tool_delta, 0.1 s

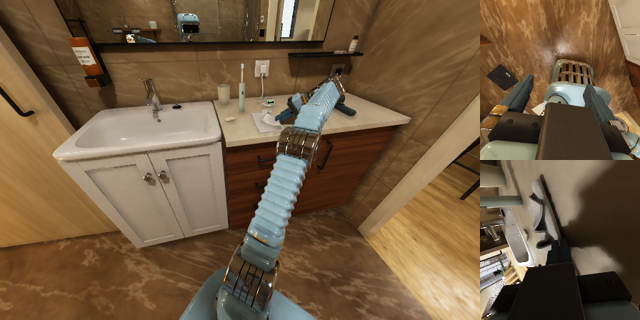R 174 306 675, -69 66 31, 67 74 -9, 3. L -493 277 -22, 0 100 0, 52 0 85, 94. Camera 1170, 0 63 78, 100 0 0

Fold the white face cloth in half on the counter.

R500497497498500495498 L500500500500500500500
